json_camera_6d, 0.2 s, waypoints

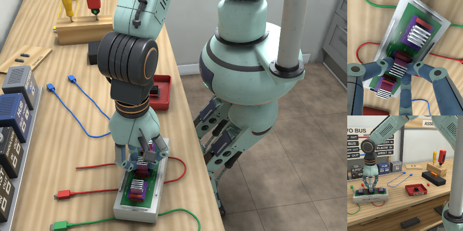R -76 96 661, -3 73 68, -99 -12 9, 12, tips 0 -29 146, 7 4 144, -4 4 145. Base. Camera 1444, 0 -72 -69
{"arm": {"position": [-0.076, 0.096, 0.661], "rotation": [-0.142, 0.669, -0.729, -0.990, -0.116, 0.085], "gripper": 0.012, "thumb": [0.000, -0.029, 0.146], "index": [0.007, 0.004, 0.144], "middle": [-0.004, 0.004, 0.145]}, "base": [0.000, 0.000, 0.000]}

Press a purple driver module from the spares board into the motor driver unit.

{"arm": {"position": [-0.077, 0.094, 0.660], "rotation": [-0.142, 0.669, -0.730, -0.989, -0.120, 0.082], "gripper": 0.000, "thumb": [0.000, -0.013, 0.140], "index": [-0.007, -0.004, 0.135], "middle": [0.012, -0.007, 0.133]}, "base": [0.000, 0.000, 0.000]}
